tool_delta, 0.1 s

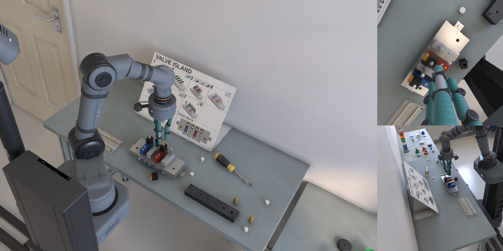R -28 1076 1035, 1 100 -1, 72 -1 -69, 24. Base. Camera 2087, 5 69 72, 100 -7 0

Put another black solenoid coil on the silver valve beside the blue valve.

R511483494501501461494 B500500500
